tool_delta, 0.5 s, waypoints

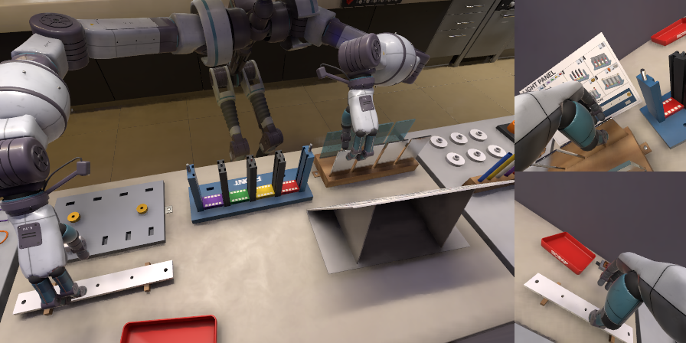R -366 566 182, 1 100 -3, 24 -3 -97, 59, tips 22 19 153, 30 98 155, 5 98 154. L 277 537 524, 1 100 -4, -24 5 97, 22, tips 21 -37 153, 30 -79 154, 6 -80 154. Camera 669, 2 78 63, 100 -2 0

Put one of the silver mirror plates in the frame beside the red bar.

R498499502500500501501t500500500m500500500 L500500503500500500501t500501500i500500500m500500500
